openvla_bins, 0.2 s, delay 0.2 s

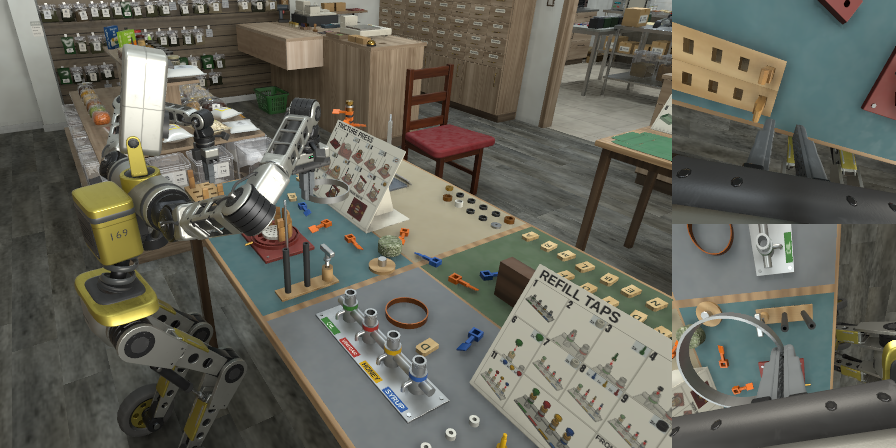R -72 -75 1218, 0 88 48, -79 30 -54, 3. L -441 -160 1694, 0 88 47, 58 39 -72, 23. Base. Camera 817, 0 -88 -48

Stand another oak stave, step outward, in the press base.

128 128 128 128 128 128 1 123 138 137 128 131 128 53 128 128 128
